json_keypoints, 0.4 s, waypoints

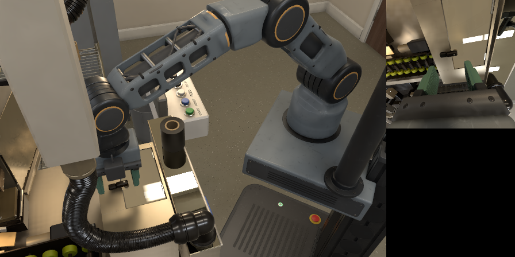R 343 482 1030, 0 0 -100, -70 -71 0, 56. Camera 25 780 1583, 32 -63 -71, -88 -47 1
{"arm": {"points": [342.5, 481.8, 1149.9, 369.7, 508.9, 1030.1, 316.4, 455.1, 1029.8]}}

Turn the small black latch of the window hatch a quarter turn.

{"arm": {"points": [346.7, 477.8, 1109.4, 375.2, 506.2, 989.5, 319.1, 449.6, 989.3]}}
